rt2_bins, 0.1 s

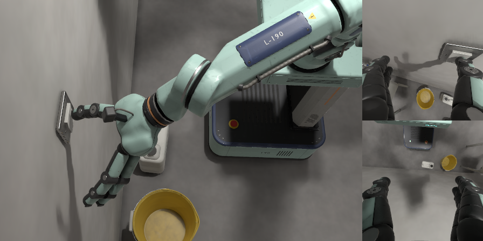R 442 90 1315, 0 0 -100, 0 100 0, 152, tips 0 -92 177, 15 90 178, -15 90 178. L 634 635 1265, 73 23 -65, 30 -95 0, 152, tips 0 92 177, 15 -91 178, -15 -91 178. Camera 478 878 2021, -3 -39 -92, -100 -2 4

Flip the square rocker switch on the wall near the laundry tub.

0 128 128 128 128 128 128 0 128 128 128 128 128 128 128 128 128 130 129 128 128 128 128 0 128 128 128 128 128 128 128 128 128
